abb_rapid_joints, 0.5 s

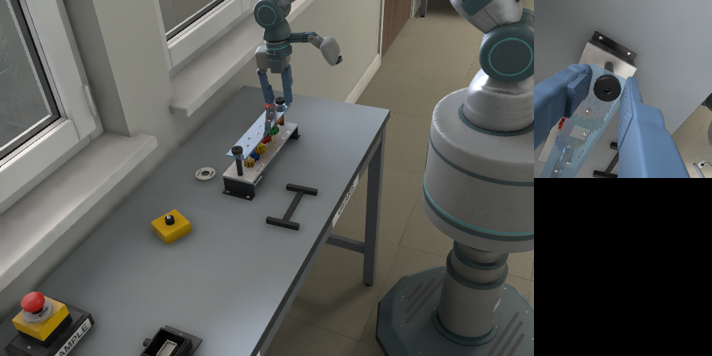R joints -19 38 103 -1 44 -99, 533 175 131, -7 -3 -100, -87 -49 8, 34. Torso joints 170. Base. Camera -342 1108 858, 57 -55 -61, -73 -68 -8
MoveAbsJ [-19.5,37.7,102.6,-0.8,44.1,-99.2], vmax, fine, tool0;
g_MoveTo 33.7;
Set_torso [169.9];
Set_base [0.0,0.0,0.0];

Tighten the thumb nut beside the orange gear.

MoveAbsJ [-20.4,37.5,102.8,-7.0,41.8,-150.4], vmax, fine, tool0;
g_MoveTo 29.8;
